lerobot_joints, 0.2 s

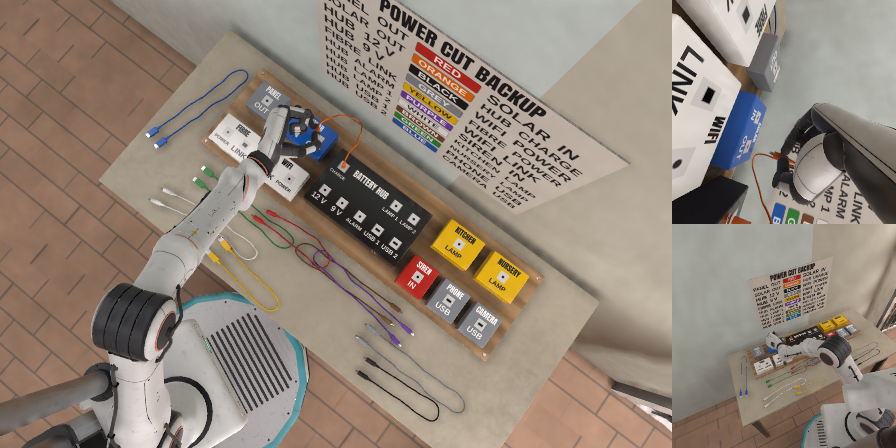R joints -43 38 103 -159 41 77, 705 433 125, 87 -24 -44, 28 96 2, 0, tips 24 52 154, 26 78 157, 9 64 89, -14 61 79, -31 59 72. Torso joints 487. Base. Camera 529 49 1277, 7 13 -99, 86 -51 0
{"j1.pos": -42.7, "j2.pos": 38.0, "j3.pos": 103.3, "j4.pos": -159.1, "j5.pos": 40.6, "j6.pos": 76.7, "grip.pos": 0, "thumb_x.pos": 24.3, "thumb_y.pos": 51.9, "thumb_z.pos": 154.4, "index_x.pos": 26.0, "index_y.pos": 78.2, "index_z.pos": 156.6, "middle_x.pos": 9.4, "middle_y.pos": 63.6, "middle_z.pos": 88.9, "ring_x.pos": -14.0, "ring_y.pos": 61.1, "ring_z.pos": 79.5, "little_x.pos": -30.9, "little_y.pos": 59.2, "little_z.pos": 72.1, "t1.pos": 487.2, "forward.pos": 0.0, "left.pos": 0.0, "turn_left.pos": 0.0}

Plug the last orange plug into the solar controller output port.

{"j1.pos": -42.8, "j2.pos": 37.9, "j3.pos": 103.6, "j4.pos": -158.4, "j5.pos": 40.7, "j6.pos": 76.2, "grip.pos": 0, "thumb_x.pos": 25.2, "thumb_y.pos": 59.6, "thumb_z.pos": 150.7, "index_x.pos": 27.2, "index_y.pos": 71.4, "index_z.pos": 153.0, "middle_x.pos": 9.4, "middle_y.pos": 63.6, "middle_z.pos": 88.8, "ring_x.pos": -14.2, "ring_y.pos": 61.5, "ring_z.pos": 79.1, "little_x.pos": -30.3, "little_y.pos": 59.2, "little_z.pos": 72.2, "t1.pos": 487.2, "forward.pos": 0.0, "left.pos": 0.0, "turn_left.pos": 0.0}
